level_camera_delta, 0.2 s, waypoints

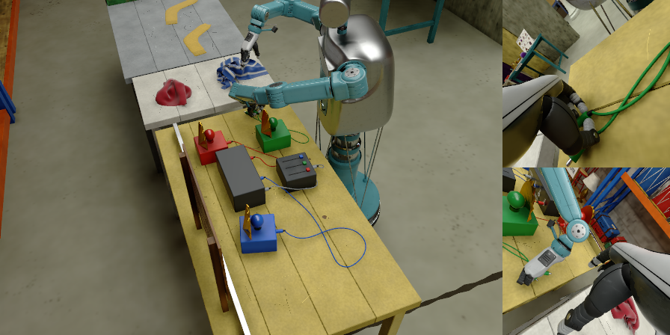R -68 1127 1813, 0 100 0, -67 0 -74, 71, tips 15 -12 123, 16 105 124, 6 44 74. L -49 1363 1711, -4 100 7, -73 2 -68, 3, tips 17 -33 106, 18 -59 108, 7 -43 74. Base. Camera 2159, -4 71 70, 100 6 0

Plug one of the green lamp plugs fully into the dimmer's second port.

R500501500500500500499t500500500i500499500m500500500 L500501500499500501497t501496498i501504498m500500497 B500500500
